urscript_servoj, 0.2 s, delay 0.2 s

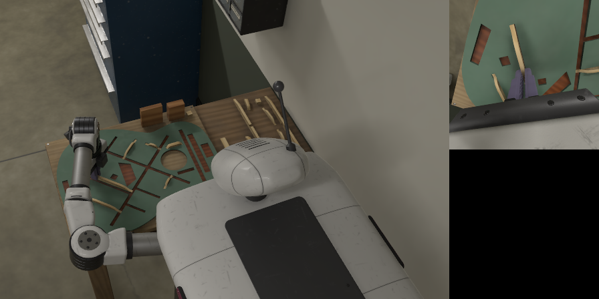R joints -85 97 85 104 81 94 -64, 657 266 36, 0 0 -100, 70 -71 0, 6. Torso joints 582. Base. Camera -342 364 1404, 54 -30 -78, -40 -91 7
servoj([-1.4815, 1.7014, 1.4748, 1.8075, 1.4201, 1.6347, -1.1173])
rq_move(242)
set_torso([0.582])
set_base([0.000, 0.000, 0.0000])

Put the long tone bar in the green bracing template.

servoj([-1.4824, 1.6935, 1.4850, 1.8113, 1.4309, 1.6255, -1.1179])
rq_move(255)
set_base([0.000, 0.000, -0.0001])
